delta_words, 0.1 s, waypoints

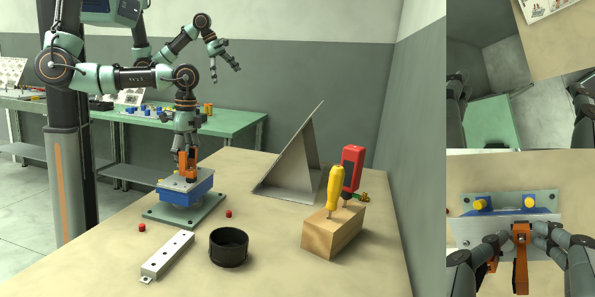R -95 293 858, 0 100 0, 38 0 92, 30, tips 0 -24 145, 12 23 147, -12 23 146. L 17 78 1431, 47 88 0, -63 33 -71, 126, tips 0 75 145, 12 -74 147, -12 -74 147. Base. Camera 418, 1 28 96, 100 -5 0

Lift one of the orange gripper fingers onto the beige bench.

R right 0 close 9t500504500i500495500m500495500 L right 0 B500500500
